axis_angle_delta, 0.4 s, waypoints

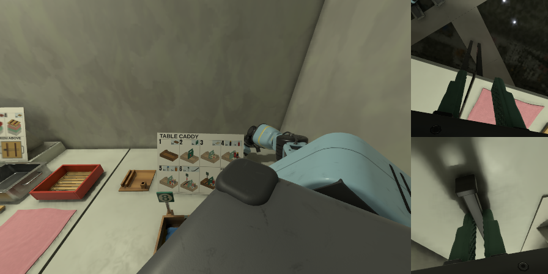R 362 -704 18, 38 32 -87, -65 76 0, 11. L 407 322 267, 0 0 -100, 69 73 0, 33. Base. Head -50 33. Camera 70 -68 612, 54 -64 -55, -77 -64 0

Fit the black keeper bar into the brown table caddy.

right position: 0.0 0.0 1.2; gripper: 0.0
left rotation: -0.60 0.80 -0.06 0.1
base: 0.0 0.0 0.0
head: 0.1 0.0
